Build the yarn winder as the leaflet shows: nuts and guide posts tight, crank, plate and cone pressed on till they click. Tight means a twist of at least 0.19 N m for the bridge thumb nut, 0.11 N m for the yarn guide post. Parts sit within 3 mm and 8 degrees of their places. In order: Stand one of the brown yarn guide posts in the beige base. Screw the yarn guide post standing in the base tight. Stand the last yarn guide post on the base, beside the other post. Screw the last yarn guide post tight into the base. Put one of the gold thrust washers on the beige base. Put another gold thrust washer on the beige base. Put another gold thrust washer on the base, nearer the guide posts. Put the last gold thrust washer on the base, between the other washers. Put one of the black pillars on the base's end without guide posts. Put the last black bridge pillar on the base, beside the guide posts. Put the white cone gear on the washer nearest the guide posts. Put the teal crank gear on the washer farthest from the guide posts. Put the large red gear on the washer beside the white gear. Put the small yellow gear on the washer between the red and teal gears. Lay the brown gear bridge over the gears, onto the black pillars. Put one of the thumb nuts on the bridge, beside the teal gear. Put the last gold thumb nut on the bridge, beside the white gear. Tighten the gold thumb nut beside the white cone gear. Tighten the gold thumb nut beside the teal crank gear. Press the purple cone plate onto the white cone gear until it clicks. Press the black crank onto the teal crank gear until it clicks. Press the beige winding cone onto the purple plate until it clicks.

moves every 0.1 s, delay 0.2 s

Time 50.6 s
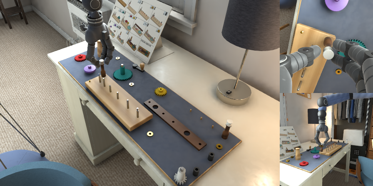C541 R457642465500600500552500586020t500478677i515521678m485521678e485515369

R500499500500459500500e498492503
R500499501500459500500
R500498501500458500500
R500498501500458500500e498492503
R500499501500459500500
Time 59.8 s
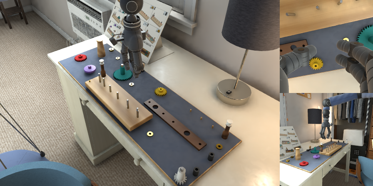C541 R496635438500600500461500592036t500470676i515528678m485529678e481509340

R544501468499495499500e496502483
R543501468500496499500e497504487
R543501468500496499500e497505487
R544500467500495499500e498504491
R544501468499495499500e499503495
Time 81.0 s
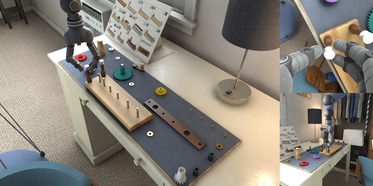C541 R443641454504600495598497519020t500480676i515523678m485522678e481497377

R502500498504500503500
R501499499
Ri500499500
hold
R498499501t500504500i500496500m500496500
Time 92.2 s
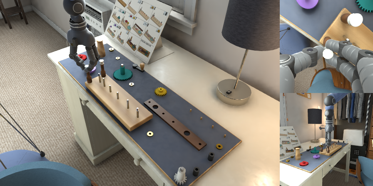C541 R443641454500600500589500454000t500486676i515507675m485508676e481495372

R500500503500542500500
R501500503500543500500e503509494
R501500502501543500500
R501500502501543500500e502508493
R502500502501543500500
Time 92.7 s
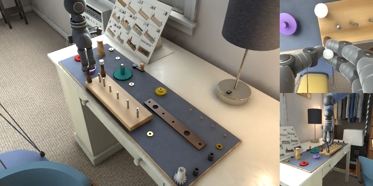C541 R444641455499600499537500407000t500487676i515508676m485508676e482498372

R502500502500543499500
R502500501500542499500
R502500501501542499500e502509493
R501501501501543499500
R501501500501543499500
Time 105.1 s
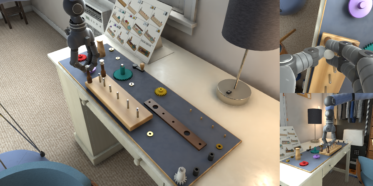C541 R443642453500600500567500574000t500488676i515507675m485510676e486517363

hold
Rt500515492i500493497m500492497
Rt500501498i500504501m500502500
Rt500492500i500512502m500509502
Rt500491501i500514503m500511503
Rt500491501i500515503m500512503
Rt500496501i500507502m500505501
Ri500501500m500501500
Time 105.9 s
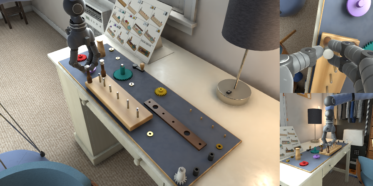C541 R444642454500600500568500573015t500480676i515518677m485518678e486518363

R498498500500497500500t500501500m500499500
R499499500500483500500i500498500e499497498
R500499500500468500500m500499500
R500498500500460500500
R500498500500459500500e499496499
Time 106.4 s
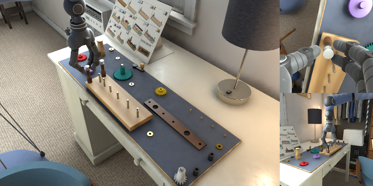C541 R444642453500600500560500580020t500478677i515521678m485521678e486517363

R500499500500459500500
R500499501500459500500
R500499501500459500500e499495500
R500499501500459499500
R500498501500459499500
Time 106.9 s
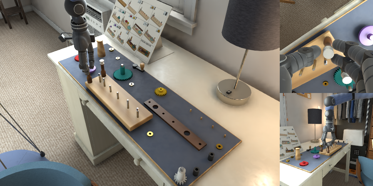C541 R444642453500600500481500598019t500478677i515520678m485520678e485513363

R500498501500459500500e499496499
R500498501500459500500
R500499501500459500500e499496500
R499499502500459500500
R499499502500459500500e499495502
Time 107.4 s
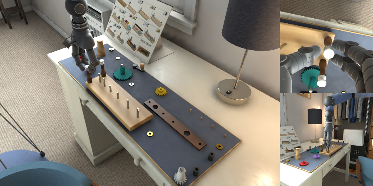C541 R445642454500600500423500563019t500478677i515520678m485520678e485511364

R499499502500459499500
R499499502500459499500
R498499502500459500500e499495501
R499498502500459500500
R499498501500459500500
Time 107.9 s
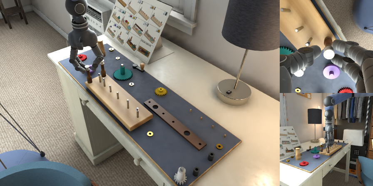C541 R445642454500600500401500484019t500478677i515520678m485520678e484507367

R498499501500459500500e499495500
R497499501500459500500
R497498502500459500500
R498499501500459500500e499495501
R498499501500459500500
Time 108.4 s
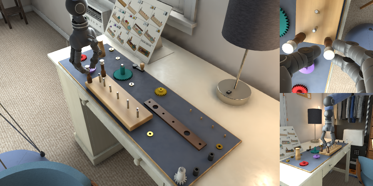C541 R445642455500600500435500424019t500478677i515520678m485520678e483504368

R497499501500459500500
R497499500500462500500t500504500i500496500m500495500e498495502
R498499500500476500500t500505500i500495500
Rt500505500i500495500m500495500
Rt500505500i500495500m500494500
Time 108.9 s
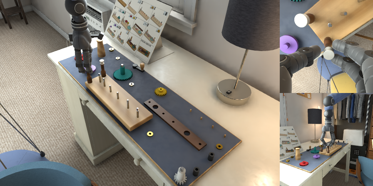C541 R444642455499600500509500400016t500480677i515519678m485518678e482500371

Rt500505500i500495500m500499500
Rt500500499i500494500
R499499501500503500500t500499500i500494500
R499499500500518500500t500501499i500497499m500498499
R500499500500534499500t500511496i500493496m500491496
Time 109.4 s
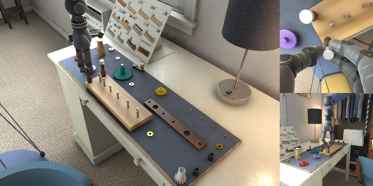C541 R444642455499600500512500401008t500484677i515513679m485516679e482500371

R500499501500542499500t500520492i500486493m500484494e502507496
R499499501500544500500t500525488i500483492m500479491
R499500500500545500500i500486494
R499500500500544500500i500486493e503509492
R499500500500544499500
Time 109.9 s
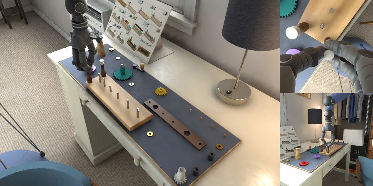C541 R445642455499600500448500415000t500488676i515506676m485513677e483504368

R499500500500544499500i500487494e502508494
R499500500501545499500
R499500500501544499500e502508492
R499500500500544499500
R499500500500544499500
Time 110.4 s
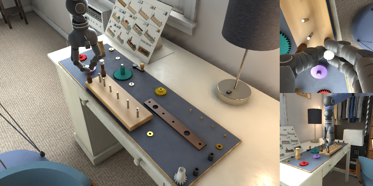C541 R445642454500600500404500473000t500488676i515506675m485512677e484507366

R499500501500544499500e502509495
R499500501500544499500
R499500501500544499500e501506497
R499500501500541499500
R499500501500527500500
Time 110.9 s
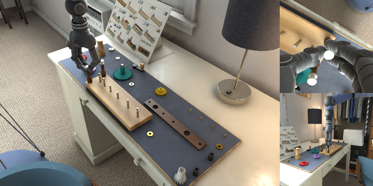C541 R445642453500600500414500552000t500488676i515505675m485512677e485511364

hold
hold
R500499502499500499500
hold
R500500502499502499500
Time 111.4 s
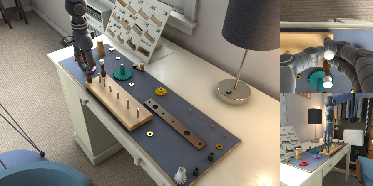C541 R444642453500600501441499581000t500488676i515505675m485512676e485512363

R500500501500512499500
R500499501500523499500e500502499
R500500501499529500500
R499500501499528500500
R500500501499518500500
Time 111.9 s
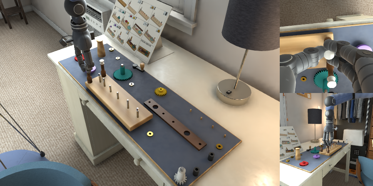C541 R444642453500600501460499592000t500488676i515503675m485511676e485513363

hold
hold
R500500501499512500500
R499500501500524500500e500503499
R499500501500530500500
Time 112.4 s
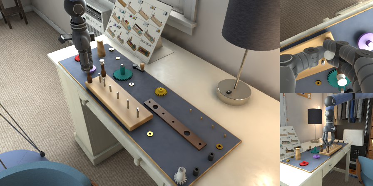C541 R444642453500600500480500598000t500488676i515502675m485511676e485514363

R499500501499528501500
R500500501499518501500
hold
hold
hold
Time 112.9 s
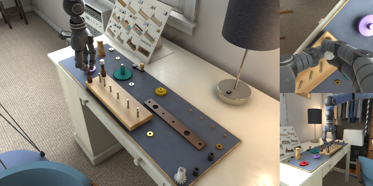C541 R444642453501600500522500597000t500489675i515500674m485512676e485515363

R501500500500489501500t500519490i500496497m500485494
R501500500500479501500t500509495i500504501m500493498e499499497
R501500500499484501500t500493500i500517503m500506501
R500500501t500488501i500518503m500510502
Rt500487502i500522504m500512503
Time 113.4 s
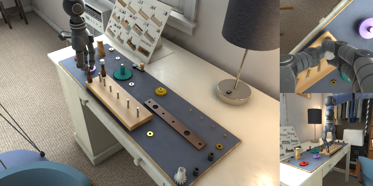C541 R444642453502600500506500600000t500489675i515502674m485511676e485514364

R500500501500499501500t500492502i500520504m500510503
Rt500498500i500511502m500504501
Ri500501501m500499500
Ri500497500
Ri500496500
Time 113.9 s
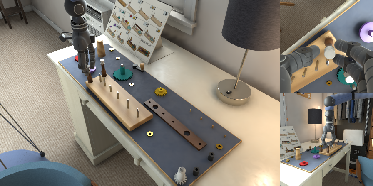C541 R445642453501600500503500600026t500476677i515525678m485524679e485515363

hold
Rt500500501
R499497501
R498487501
R498478500
R498483500
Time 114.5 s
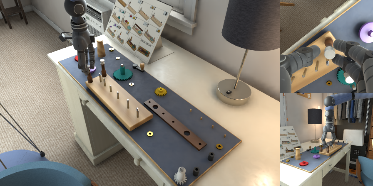C541 R444641453500600500503500600022t500477677i515522678m485522678e485513363

R499493500
hold
R499499501
Rt500499500
Rt500490503i500510503m500510503
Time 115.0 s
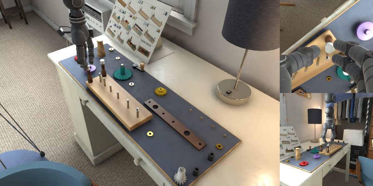C541 R444636453500600500503500600022t500477677i515522678m485522678e485511362

Rt500473506i500529505m500532506
Rt500447504i500554503m500548504
Rt500443497i500555498m500556497
Rt500461494i500537495m500540494
Rt500480494i500520494
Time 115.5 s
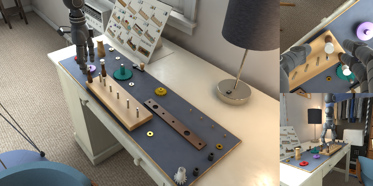C541 R444636453500600500503500600078t500450683i515550684m485550685e485511362

Rt500491497m500508497
Rt500495498
R500497501t500504499i500497499m500497499
R504491501500498500500t500513500i500488500m500489500
R510485501500493500500t500512500i500488500m500489500
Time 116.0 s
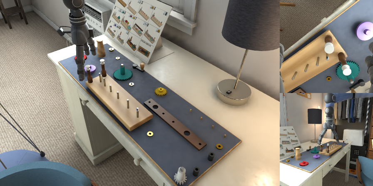C541 R444636453500600500503500600152t500407677i515590678m485590678e484511362

R522487502500482500500t500511500i500488500m500489500e497490488
R534493503500472500500t500508500i500488500m500490500e496487490
R539498504500465500500t500506500i500488500m500490500e496486492
R538502504500463500500t500505500i500488500m500489500e498491494
R536504503500462499500t500506500i500488500m500489500e499497496
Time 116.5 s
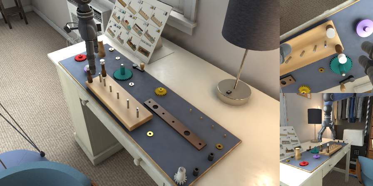C541 R454632454500600500478500598127t500424677i515573678m485574679e483506359

R535504503500462499500t500507500i500488500m500489500e500499498
R534507502500461499500t500508500i500488500m500489500
R534509503501460499500t500509500i500488499m500489500e500500502
R533516503501460499500t500509499i500488493m500489499e501503505
R533521503500461499500t500509500i500488488m500489494e502505510
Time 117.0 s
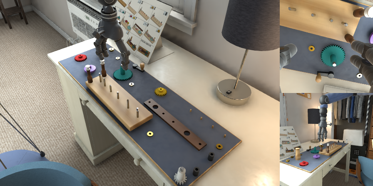C541 R474634455500600500420500559100t500434677i515554678m485558678e482503358

R527529503500467499500t500509500i500487484m500488488
R520535503500475499500t500509500i500489488m500487483
R511533501501486499500t500511495i500490494m500489488
R505526501501495499500t500512489i500491498m500489493
R500515500t500512485i500495500m500490498
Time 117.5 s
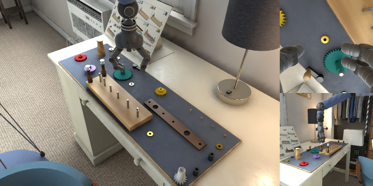C541 R491650457499600500400499496062t500449677i515532661m485535664e484509364

R498504501t500512487i500495500m500494500
Rt500510492m500495500
Rt500507497
Rt500505499
Rt500505500
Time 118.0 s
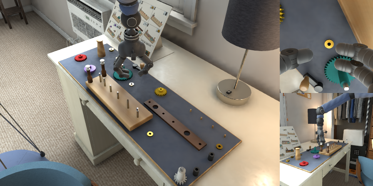C541 R492656457500600500400500494035t500467659i515524660m485525660e485512365

R498499500500490499500t500503500
R497499500500476499500t500504499i500498499m500498499e501507498
R497498501500466500500t500502500i500500501m500499500
R497499500500463500500t500502499i500498499m500498499
R497498501500463500500t500501500i500501500m500501500e500498502
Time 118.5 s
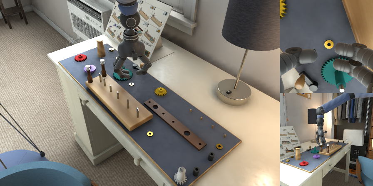C541 R492656457500600501402501478027t500474658i515523660m485523660e485512364

R497499500500463500500e502510496
R497498500500463500500t500500501
R497499500500463500500
R497498502500463500500
R496499501500464500500e501507498
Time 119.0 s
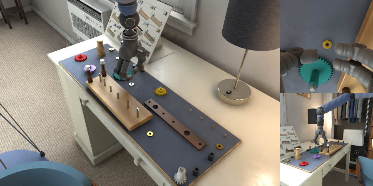C541 R491656457499600501445500417025t500475658i515523660m485523660e485512365

R497498500500473500500e502512493
R498499499500488500500
hold
hold
R499500501
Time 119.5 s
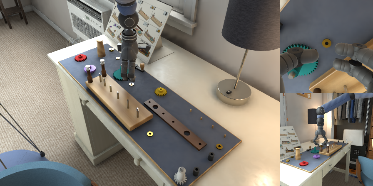C541 R490656457499600500487500401025t500475659i515523660m485523660e485513364

R500508501
R500518500
R500522500
R500522501
R499515501
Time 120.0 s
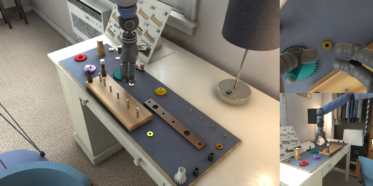C541 R490662457499600500487500401025t500475659i515523660m485523660e486518365

R498510500
R498504500
R499502500
R499501501
hold
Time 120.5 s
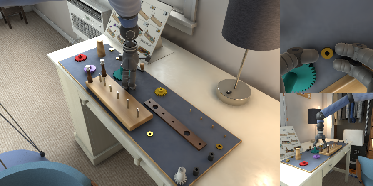C541 R490668457499600500487500401025t500475659i515523660m485523660e486522367

hold
R499498500t500505500i500496500m500496500
hold
Rt500505500i500495501m500495501
Rt500503500i500495500m500495500
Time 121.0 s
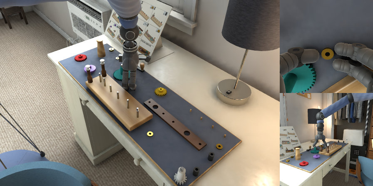C541 R490669457499600500487500401019t500479659i515521660m485520660e486522367

Rt500503500i500495500m500495500
Rt500503500i500495500m500495500
Rt500504500i500496500m500496500
Rt500504500
Rt500501499i500498499m500499499
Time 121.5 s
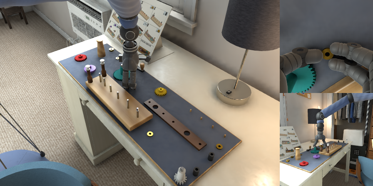C541 R490669457499600500487500401009t500483659i515515660m485514660e486522367

Rt500503496i500496497m500497497
Rt500505495i500494496m500495496
Rm500495497
Rt500507497i500494497m500494498
hold
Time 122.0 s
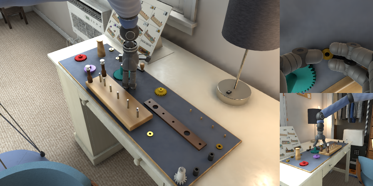C541 R490669457499600500487500401009t500483658i515514660m485514660e486522367

R499497500
hold
hold
R499497501
R499496501
R499493500e499495502
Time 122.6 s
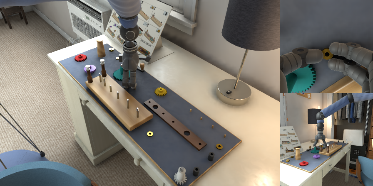C541 R490669457499600500487500401009t500483659i515514660m485514660e486522366

R499490500e499494500
R498485501e499492498
R498483500e499493497
R498488500
R499495500
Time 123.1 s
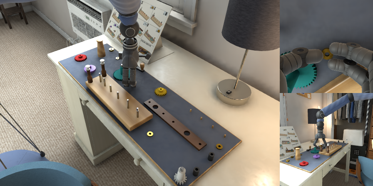C541 R490665457499600500487500401009t500483659i515514660m485514660e486518366

hold
hold
R494490496500503500500
R489482491500509500500
R481478483500519500500
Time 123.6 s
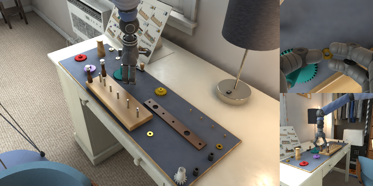C541 R490662457499600500487500401009t500483659i515514660m485514660e486517365

R473479477500528500500
R469479473500534500500e496496468
R469480473499535500500
R471483475499531500500
R475489478499525501500
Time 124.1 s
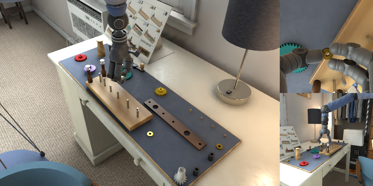C541 R480652447500600501449501414009t500483659i515514660m485514660e484513352

R484499486499515501500
R492509493
R497509498
hold
R498498501500500500500
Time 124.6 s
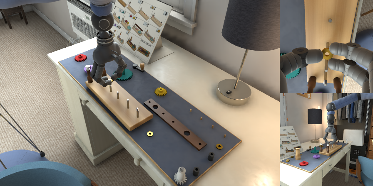C541 R469650437500600500421500438009t500483659i515514660m485514660e483515343

hold
R498499500
R499502500
R499505501
R499505501
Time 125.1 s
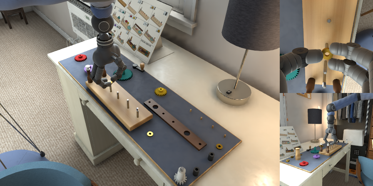C541 R469651437500600500421500438009t500483659i515514660m485514660e483516342

R499505500e500502501
R499505500
R499505501
R499503500
R499501500
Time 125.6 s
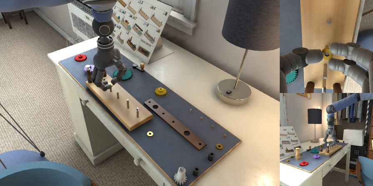C541 R469654437500600500421500438009t500483659i515514660m485514660e483516344

hold
hold
R499504500
R499510500
R499514500
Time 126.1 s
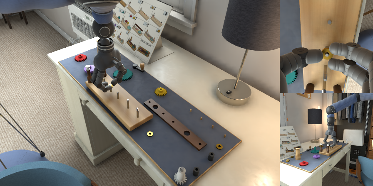C541 R469655437500600500421500438009t500483659i515514660m485514660e483517344

R498513500
R498508500
R499503500t500505497i500496498m500495497
R499501500t500502499i500499499m500498499
Rt500499500i500501500m500501500
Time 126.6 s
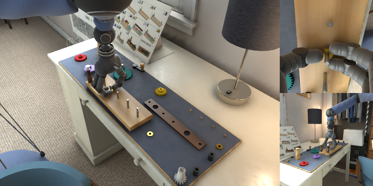C541 R469662437500600500421500438009t500483659i515514660m485514660e484522345

Rt500498500i500503500m500503500
Rt500496500i500504500m500504500
Rt500495500i500505500m500505500
Ri500505500m500505500
hold
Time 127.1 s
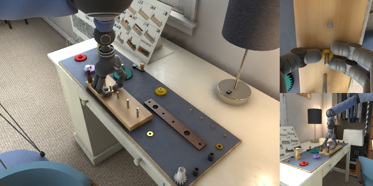C541 R469662437500600500421500438016t500479659i515518660m485517660e484522345

hold
hold
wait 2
R499489500
R500479498t500498500i500502500m500502500
R506474490e495484481
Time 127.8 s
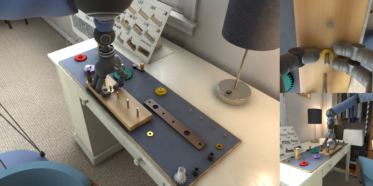C541 R469661437500600500421500438021t500477659i515521660m485521660e484521344

R514475479e492485471
R524483467500501500500e489491459
R531491459e487499455
R533494455e485499453
R533494455
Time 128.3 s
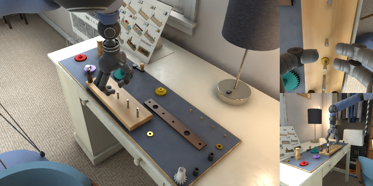C541 R477651426500600501421500439025t500476659i515523660m485523660e481515333

R533493456499501500500
R532492457
R532494456e484501465
R532498457500501499500e485503470
R529504462e487518471
